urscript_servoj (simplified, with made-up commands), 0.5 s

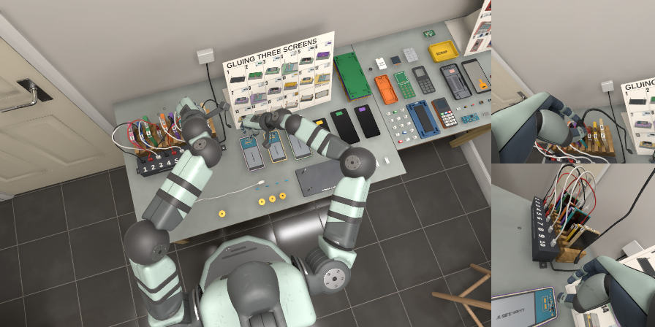R joints 118 33 41 86 17 -23 -62, 584 -149 116, -12 13 -98, 74 67 -1, 11, tips 13 23 105, 13 56 105, 5 37 62, -8 34 55. L joints 145 -2 54 72 60 -21 25, 600 1 382, 22 -36 -91, -85 -53 0, 4, tips 11 -27 105, 13 -51 106, 6 -38 53, -8 -36 47. Torso joints 697. Base. Camera 185 6 1253, 25 -10 -96, -28 -96 2
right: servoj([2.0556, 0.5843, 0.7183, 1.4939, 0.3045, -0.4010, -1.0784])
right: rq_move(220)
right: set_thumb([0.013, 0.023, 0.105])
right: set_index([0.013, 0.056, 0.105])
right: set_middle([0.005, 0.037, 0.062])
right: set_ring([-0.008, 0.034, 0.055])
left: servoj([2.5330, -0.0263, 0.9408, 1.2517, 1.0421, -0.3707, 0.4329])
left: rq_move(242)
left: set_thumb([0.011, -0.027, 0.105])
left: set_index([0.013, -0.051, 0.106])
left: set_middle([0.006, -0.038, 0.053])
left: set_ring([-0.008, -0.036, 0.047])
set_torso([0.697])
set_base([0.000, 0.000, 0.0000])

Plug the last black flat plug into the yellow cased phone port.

right: rq_move(221)
right: set_thumb([0.012, 0.023, 0.104])
right: set_index([0.013, 0.055, 0.105])
right: set_middle([0.005, 0.036, 0.063])
right: set_ring([-0.008, 0.034, 0.056])
left: rq_move(255)
left: set_thumb([0.013, -0.037, 0.102])
left: set_index([0.014, -0.041, 0.103])
left: set_middle([0.006, -0.037, 0.053])
set_base([0.000, 0.000, 0.0004])
